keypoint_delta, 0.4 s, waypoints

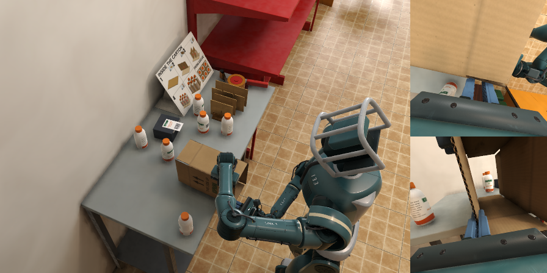R 91 1523 846, -85 1 53, 53 -5 85, 3. L 67 1391 833, 0 100 0, 90 0 -44, 17. Base. Camera 2432, -1 78 63, 100 1 0

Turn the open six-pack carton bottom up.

R499499498501501503496502496 L500500500500500500500500501 B500500500
